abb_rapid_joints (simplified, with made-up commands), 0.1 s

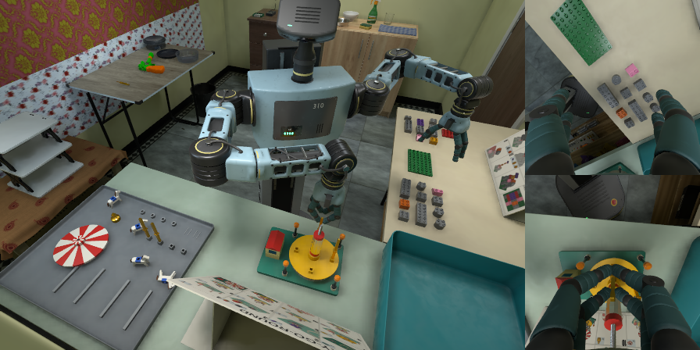R joints 95 18 -92 109 94 -90 28, 364 9 930, 0 -2 -100, 45 89 -2, 0, tips 19 -6 130, 19 5 130, -19 9 130, -19 -9 131. L joints 84 142 -75 131 -79 96 13, 169 506 977, 0 -1 -100, 92 39 0, 112, tips 19 66 131, 19 -66 131, -19 -66 131, -19 66 131. Torso joints 647. Base. Camera 838 -254 1575, -72 12 -69, 16 99 1
T_ROB_R: MoveAbsJ [94.7,17.6,-91.5,108.6,94.2,-89.7,27.5], v10, fine, tool0;
T_ROB_R: g_MoveTo 0.0;
T_ROB_R: Set_thumb [18.7,-6.3,130.0];
T_ROB_R: Set_index [18.6,5.0,130.3];
T_ROB_R: Set_middle [-18.6,9.3,130.4];
T_ROB_R: Set_ring [-18.6,-8.7,130.9];
T_ROB_L: MoveAbsJ [84.4,141.6,-74.9,130.9,-78.6,95.6,13.5], v10, fine, tool0;
T_ROB_L: g_MoveTo 111.7;
T_ROB_L: Set_thumb [18.6,66.0,131.1];
T_ROB_L: Set_index [18.6,-66.1,131.0];
T_ROB_L: Set_middle [-18.6,-66.1,131.0];
T_ROB_L: Set_ring [-18.6,66.1,131.0];
Set_torso [646.9];
Set_base [0.0,0.0,0.0];

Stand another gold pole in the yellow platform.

T_ROB_R: MoveAbsJ [94.3,17.3,-92.1,108.4,93.7,-89.5,27.6], v30, fine, tool0;
T_ROB_R: g_MoveTo 0.3;
T_ROB_R: Set_thumb [18.7,0.6,126.9];
T_ROB_R: Set_index [18.6,-6.8,124.3];
T_ROB_R: Set_middle [-18.6,-3.9,124.3];
T_ROB_R: Set_ring [-18.6,6.0,124.0];
T_ROB_L: Set_thumb [18.6,66.1,131.0];
Set_base [-0.1,-0.2,0.0];
